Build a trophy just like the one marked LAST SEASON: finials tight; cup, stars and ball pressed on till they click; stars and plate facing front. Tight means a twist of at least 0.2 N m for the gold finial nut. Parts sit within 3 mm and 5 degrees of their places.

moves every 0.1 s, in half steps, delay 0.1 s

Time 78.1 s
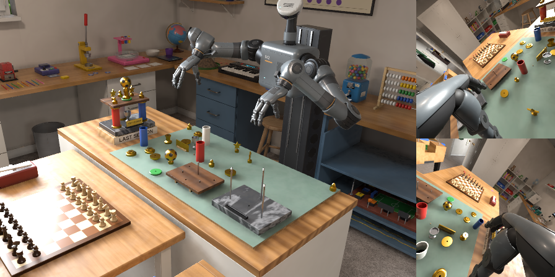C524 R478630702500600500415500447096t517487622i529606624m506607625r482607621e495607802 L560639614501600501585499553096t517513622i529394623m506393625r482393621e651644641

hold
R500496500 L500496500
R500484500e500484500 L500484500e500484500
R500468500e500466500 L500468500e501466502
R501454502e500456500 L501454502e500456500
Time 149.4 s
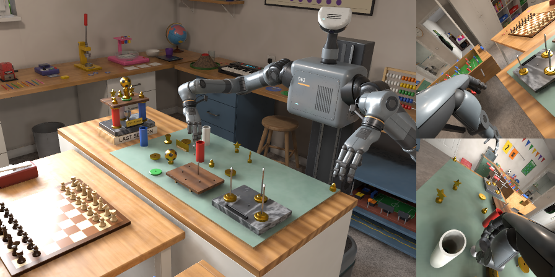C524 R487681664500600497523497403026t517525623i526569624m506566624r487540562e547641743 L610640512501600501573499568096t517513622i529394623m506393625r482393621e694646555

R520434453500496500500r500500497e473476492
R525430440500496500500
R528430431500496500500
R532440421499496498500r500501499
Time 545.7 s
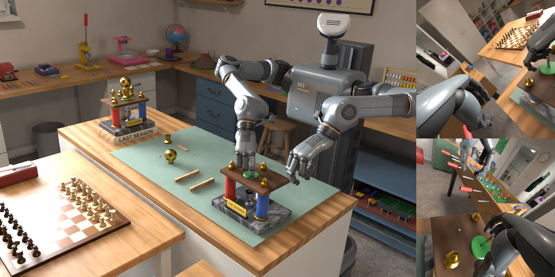C524 R538656536506600498483499402040t517508617i527585618m506544575r487540566e520596650 L569638494501600500590500544026t517475623i525432625m506432624r487460567e674594537

R472440526501496502500e493470529 L483510590499530503500t500498500i500501500m500501500r500499500
R453450541501496502500e486474540 L478512601499534503500t501493499i500503500m500504500r500500498
R434466553501494502500e480484557 L479512605500536500500t500506502i500496501m500498502r500500501
R424480563501492504500 L477512606502536499500m500498501e494496499
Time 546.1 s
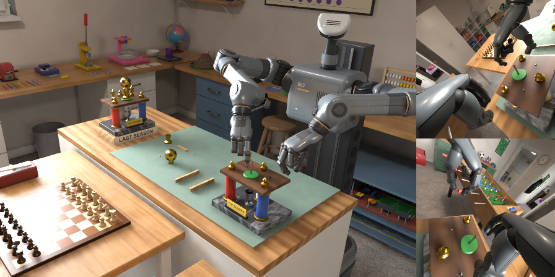C524 R530643542505600499485499401040t517508617i527585618m506544575r487540566e517590660 L564641516499600499598501520015t517467622i525437624m506436624r487460565e677594538

R418486569501492504500 L477512606501536502500e489496498
R418486569502490503500 L479512605501536502500e485500496
R420486567502490503500 L480512604500536500500t500501500e478506493
R424488563502492503500 L478514604501536502500e470508491
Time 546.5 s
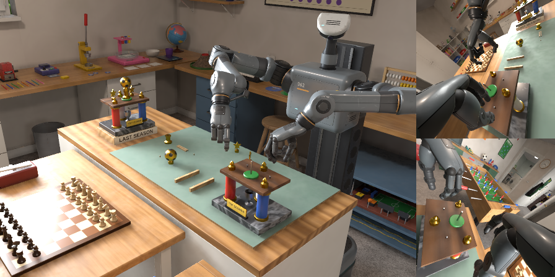C524 R514640556502600499491499400040t517508617i527585618m506544575r487540566e514590671 L560643537499600500600501496023t517473624i525433625m506433625r487460566e675593538

R437492554502494503500 L478520604503536501500e465508490
R452492539501496502500 L479524603503536501500e460508490
R472494523501498502500 L481528601501536502500
R488498511501498502500 L481530601501536502500
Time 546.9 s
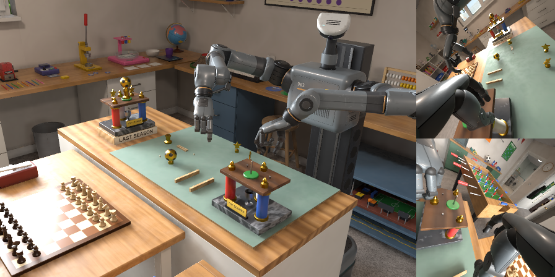C524 R500638567500600500496500400040t517508617i527585618m506544575r487540566e512590681 L555647560498600501595502469024t517473624i525433625m506433625r487460566e667595536

R497500502 L481530601501536502500
L478530601500534500500
R498500501 L478530601500534500500e430518499
L479528603503534501500e424520505
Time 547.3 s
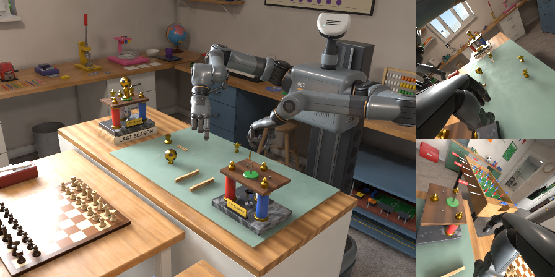C524 R498638569500600500497500400040t517508617i527585618m506544575r487540566e512590682 L550655585498600501581502442024t517473624i525433625m506433625r487460566e650600534

L481528601503536501500e420524510
L481530601501536502500e421524514
L480530600501534502500e416526522
L478530601501534502500e418524528
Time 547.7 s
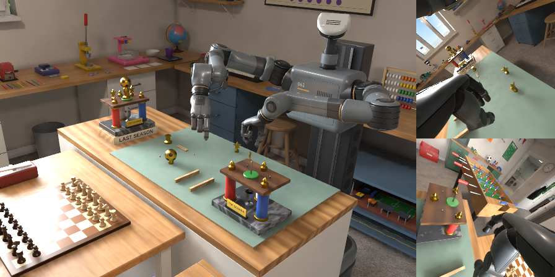C524 R498638569500600500497500400040t517508617i527585618m506544575r487540566e512590682 L546660605498600503565503424024t517473624i525433625m506433625r487460566e636604536

L479530603501534502500
L481530601501534502500
L480528600501534502500
L481530601503534501500
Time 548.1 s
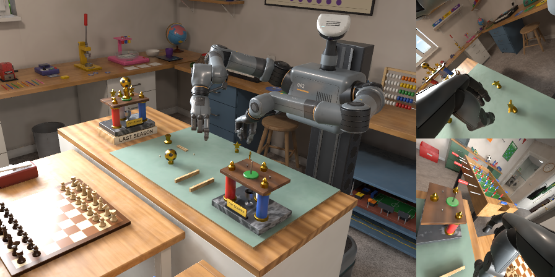C524 R498638569500600500497500400040t517508617i527585618m506544575r487540566e512591682 L542667628498600504543504410024t517473624i525433625m506433625r487460566e617610545

L480528597503534501500e428524565
L480528590501532502500
L484526570501524502500
L492520549501516502500
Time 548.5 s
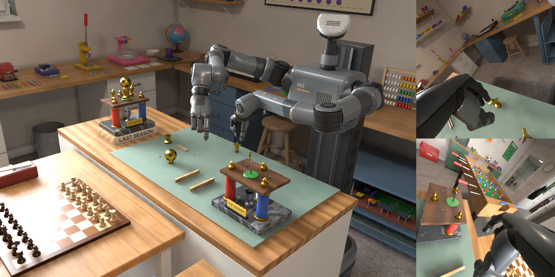C524 R498638569500600500497500400040t517508617i527585618m506544575r487540566e512591682 L537674649500600505518505402024t517473624i525433625m506433625r487460566e600616559

L496512527501508502500
L499506510
L499502503500502500500
hold
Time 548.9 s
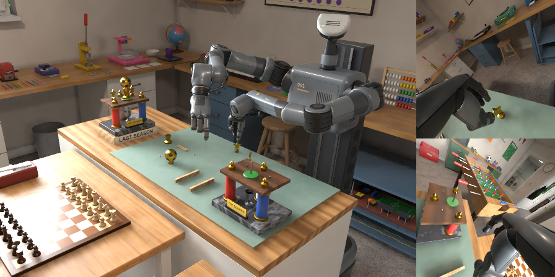C524 R498638569500600500497500400040t517508617i527585618m506544575r487540566e512591682 L536677656500600506510506401024t517473624i525433625m506433625r487460566e596619565

L500500500
hold
hold
L501508502t500499500m500501500
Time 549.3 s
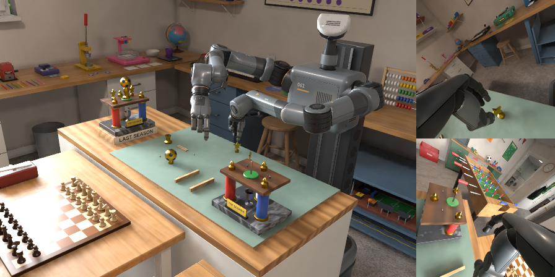C524 R498638569500600500497500400040t517508617i527585618m506544575r487540566e512591682 L536677657500600506509506401024t517473624i525433625m506433625r487460566e596620566

L501518504500498500500t501491498i500504499m500504499r500500499
L499530506t500497500i500502500m500502500r500500501
L501536504t500494499i500503500m500503499r500501500
L501534504501500502500t501485495i499508498m500508497r500500498
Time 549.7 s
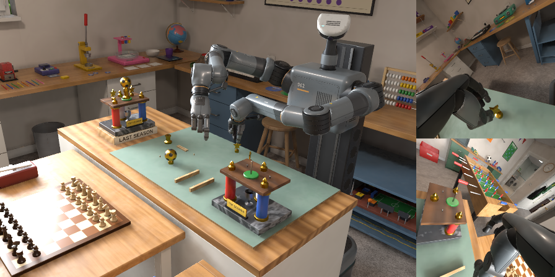C524 R498638569500600500497500400040t517508617i527585618m506544575r487540566e512591682 L536682657500600506510506401017t517469623i525436624m506436624r487460567e596621567

L501530502t500498500i500503500m500504500r500499500
L500518500t499501502i500503501m500502502r500500501
L500508500t499506502i500498501m500498501
L500504500t501488496i499506498m500506497r500500498
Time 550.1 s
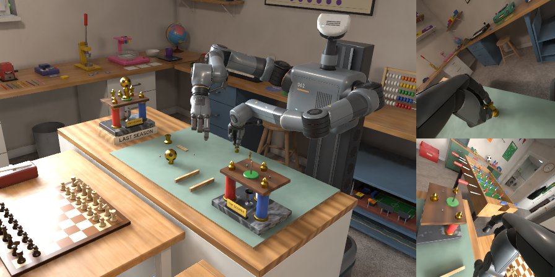C524 R498638569500600500497500400040t517508617i527585618m506544575r487540566e512591682 L536687658499600506510506401008t517465623i525440625m506440625r487460567e596625567

Lt503475489i499513495m500513494r500500497
Lt500501501i500503500m500503501r500500501
Lt501497499i500503499m500501500r500500501
Lt502484494i499508497m500506497r500499498
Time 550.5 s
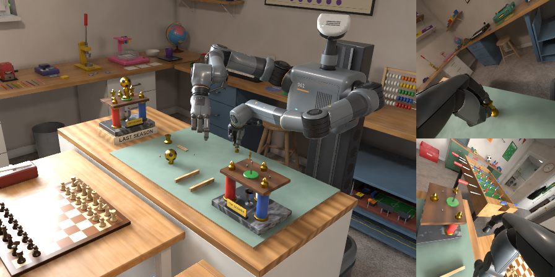C524 R498638569500600500497500400040t517508617i527585618m506544575r487540566e512591682 L536688658499600506510506401003t517462622i524442624m506443624r487460566e596625567

Lt504473487i499512495m500510494r500500497
Li499512495r500500497
Lt503474488i499514495m500512494r500500497
Lt503475488i499514494
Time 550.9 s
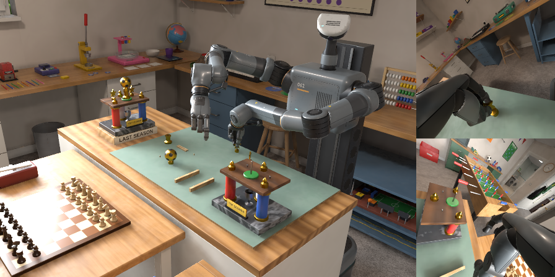C524 R498638569500600500497500400040t517508617i527585618m506544575r487540566e512591682 L536688658499600506510506401000t517459622i524442624m506443623r487459562e596625567

Lr500500497
hold
Lr500499497
hold
hold
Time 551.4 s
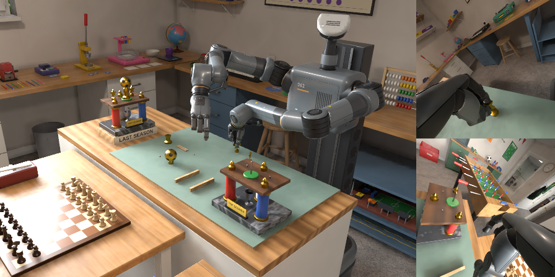C524 R498638569500600500497500400040t517508617i527585618m506544575r487540566e512591682 L536688658499600506510506401000t517459622i524442624m506443623r487459559e596625567

L500496500r500499499
L500490500
L501480494500496500500e503482491
L502470489500492500500e506474484
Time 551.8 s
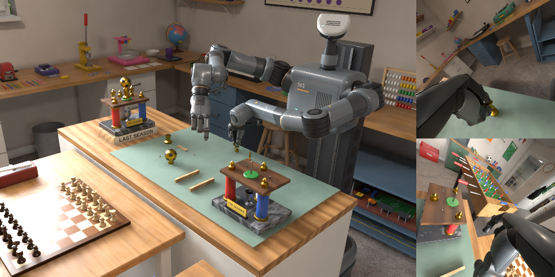C524 R498638569500600500497500400040t517508617i527585618m506544575r487540566e512591682 L536687658499600506510506401000t517459622i524442624m506443623r487458557e596625567

L502466477500486500500
L501466461500478500500
L500468450500472500500
L502472441500468500500
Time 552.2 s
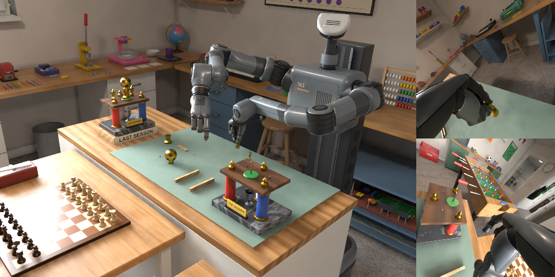C524 R498638569500600500497500400040t517508617i527585618m506544575r487540566e512591682 L536680653499600506521506402000t517459622i524442624m506443623r486458557e599619561

L502474438502466499500
L502474438502464499500
L502474438500464500500
L502474438500464500500e544472466
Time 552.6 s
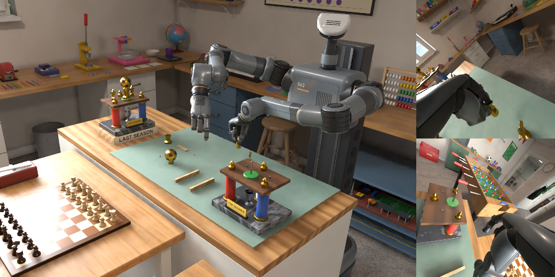C524 R498638569500600500497500400040t517508617i527585618m506544575r487540566e512591682 L536674639497600506546507411000t517459622i524442624m506443623r486458557e608613551

L501474437500464500500
L500474438500464500500
L501476440500464500500
L502474438500464500500
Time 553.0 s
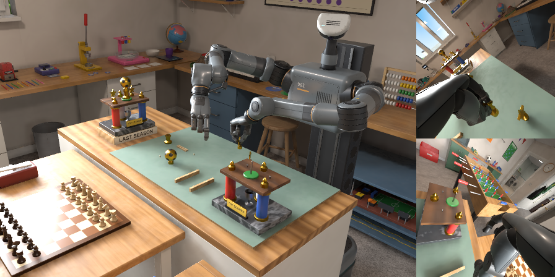C524 R498638569500600500497500400040t517508617i527585618m506544575r487540566e512591682 L536668625496600505568507427000t517459622i524442624m506443623r486458557e619608544

L501474437500464500500
L501474437500464500500
L502474438500466500500
L501474440500466500500
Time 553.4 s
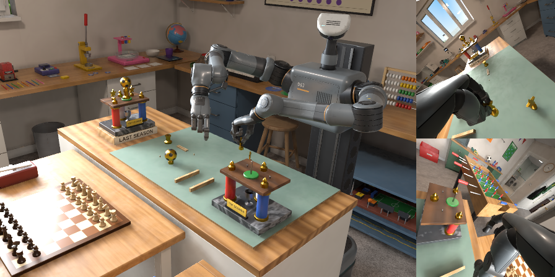C524 R498638569500600500497500400040t517508617i527585618m506544575r487540566e512591682 L536662611494600504586507449000t517459622i524442624m506443623r486458557e628607539

L501474440497464499500
L501474440497464499500e529480493
L501474440500464500500
L502474438500464500500
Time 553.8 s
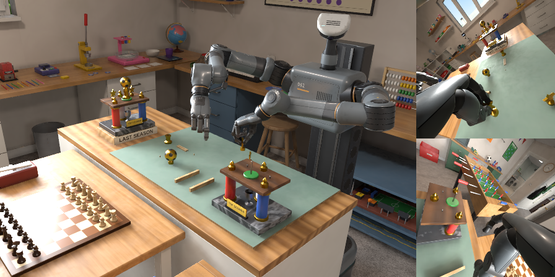C524 R498638569500600500497500400040t517508617i527585618m506544575r487540566e512591682 L537656597494600502596507474000t517459622i524442624m506443623r486458557e636604536

L502474438500464500500
L501474437500464500500
L500474438500464500500
L500476438498464501500
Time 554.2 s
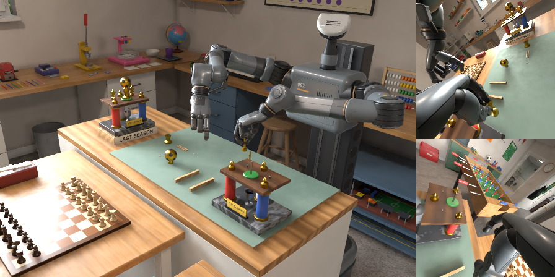C524 R498638569500600500497500400040t517508617i527585618m506544575r487540566e512591682 L537651583493600500600507502000t517459622i524442624m506443623r486458557e642601535

L501478440497466499500
L502480438499464498500
L501482440500464500500
L500486438498464501500e506484501
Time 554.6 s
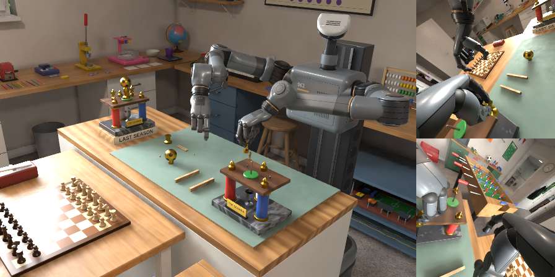C524 R498638569500600500497500400040t517508617i527585618m506544575r487540566e512591682 L537645568494600498594506533000t517459622i524442624m506443623r486458557e645599535

L502490441498466501500e499488503
L501492447500468500500
L501496458500476500500
L501498468499482498500t504476488m500513493
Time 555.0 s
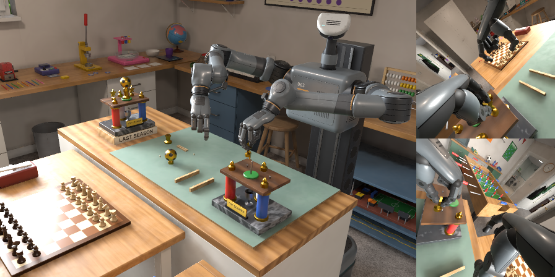C524 R498638569500600500497500400040t517508617i527585618m506544575r487540566e512591682 L537643555494600496583507555000t517459622i524442624m506443623r486458557e645597535

L501502483499490498500
L498502494498496501500
hold
hold
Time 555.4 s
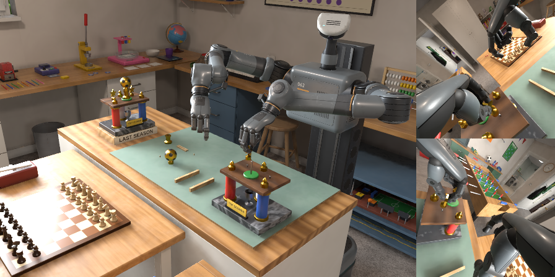C524 R498638569500600500497500400040t517508617i527585618m506544575r487540566e512591682 L537644552495600495579507560000t517459622i524442624m506443623r486458557e645598535

hold
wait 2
L503506501
L503514501499498503500
L503522501
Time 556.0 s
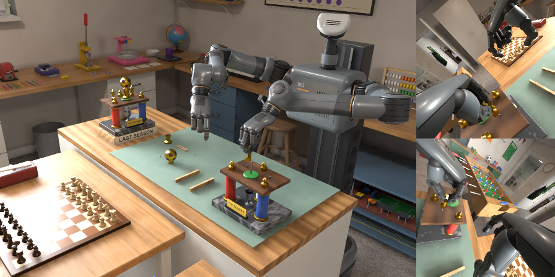C524 R498638569500600500497500400040t517508617i527585618m506544575r487540566e512591682 L537645552494600495579508560000t517459622i524442624m506443623r486458557e645598535

L501526502499500503500
L501522502499500503500
L500518500
L500510500
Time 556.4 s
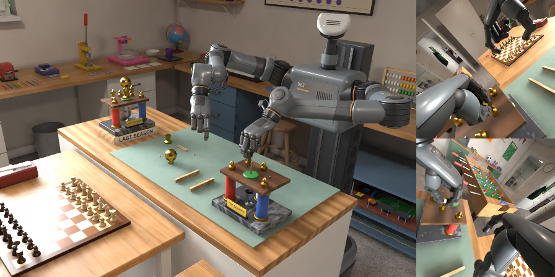C524 R498638569500600500497500400040t517508617i527585618m506544575r487540566e512590682 L537649552492599494579510561000t517459622i524442624m506443623r486458557e646601534

L502512499
hold
hold
L500504500
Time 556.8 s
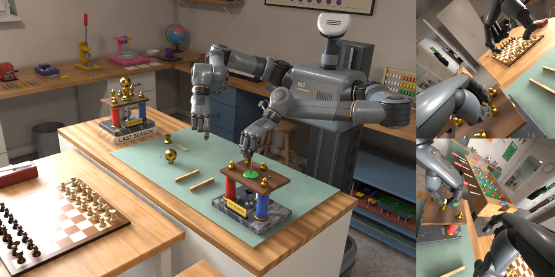C524 R498638569499600500497500400040t517508617i527585618m506544575r487540566e512590682 L538649552491599494579510561000t517459622i524442624m506443623r486458557e646601534

L500496500
R499500498 L500482500
L500470500e499482503
L500472500e498482504
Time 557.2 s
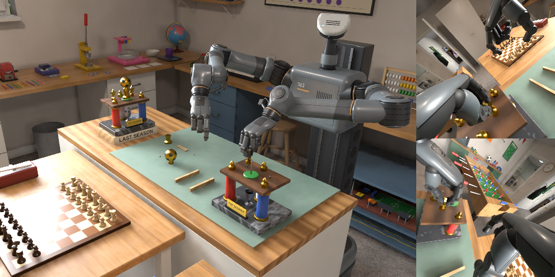C524 R498638569500600500497500400040t517508617i527585618m506544575r487540566e512591682 L537647552492600495579509561000t517459622i524442624m506443623r486458557e646600535

L500484500e501490502
L500494500
hold
hold
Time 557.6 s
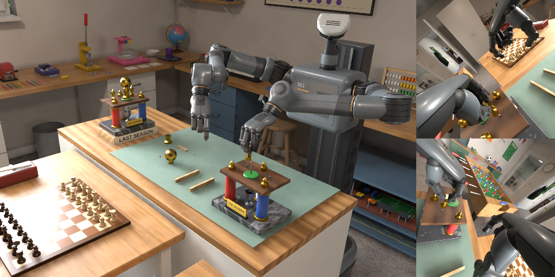C524 R498638569500600500497500400040t517508617i527585618m506544575r487540566e512591682 L537644552492600495579509561000t517459622i524442624m506443623r486458557e646598535

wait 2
L500506500
L500514500498500501500
L501522502
L501524502499500503500
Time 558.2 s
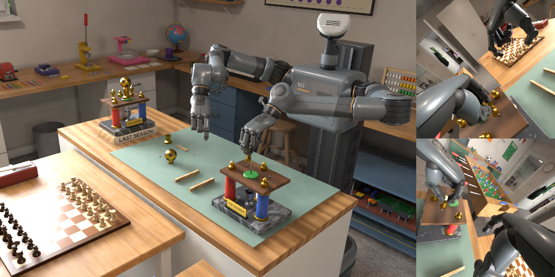C524 R498638569500600500497500400040t517508617i527585618m506544575r487540566e512591682 L537646552492599494579510561000t517459622i524442624m506443623r486458557e646599535

L500522500
L502516499
L500510500
hold
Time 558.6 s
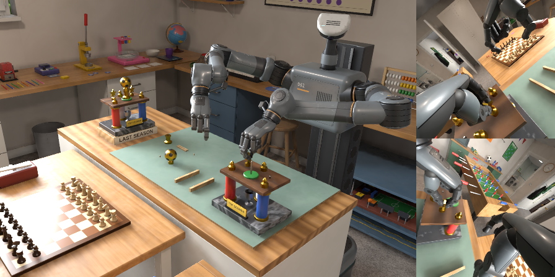C524 R498638569500600500497500400040t517508617i527585618m506544575r487540566e512591682 L538650552491599494578511561000t517459622i524442624m506443623r486458557e646601534

L500502500
hold
hold
hold
L500508500
